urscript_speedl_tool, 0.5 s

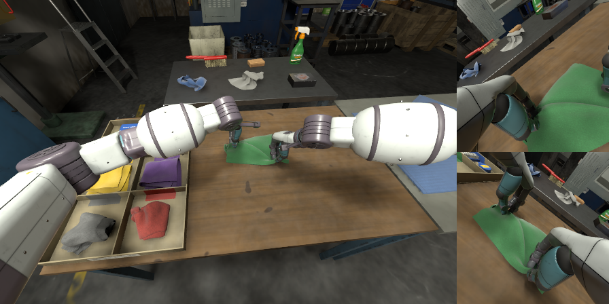R 208 576 443, 1 100 -9, -26 9 96, 0, tips 23 52 151, 31 71 153, 6 68 152. L 28 568 522, 1 99 -10, -8 -10 -99, 0, tips 23 -48 151, 29 -69 154, 6 -67 153. Base. Head -6 50. Camera 1409, 0 77 64, 100 0 0

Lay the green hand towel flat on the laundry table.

speedl(in_tool([0.000, 0.000, 0.000, 0.02, 0.00, 0.00]), a=5) # right
rq_move(255) # right
set_thumb([0.000, 0.000, 0.000]) # right
set_index([0.000, 0.000, 0.000]) # right
set_middle([0.000, 0.000, 0.000]) # right
speedl(in_tool([-0.001, -0.005, 0.001, 0.01, -0.01, -0.02]), a=5) # left
rq_move(222) # left
set_thumb([-0.006, 0.058, 0.022]) # left
set_index([0.002, -0.044, 0.015]) # left
set_middle([-0.001, -0.028, 0.009]) # left
set_base([0.000, 0.000, 0.000])
set_head([0.00, 0.00])
